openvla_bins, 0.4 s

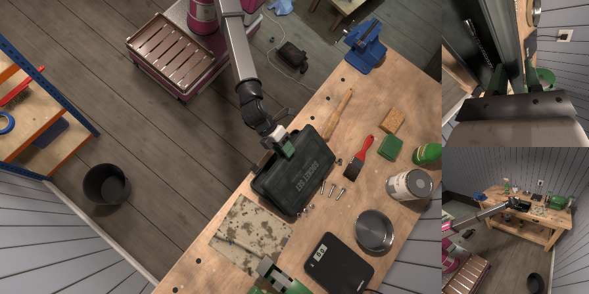R 223 14 994, 62 69 37, 45 8 -89, 34. Camera 1081, 9 -26 -96

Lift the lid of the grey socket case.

144 135 108 149 106 136 91
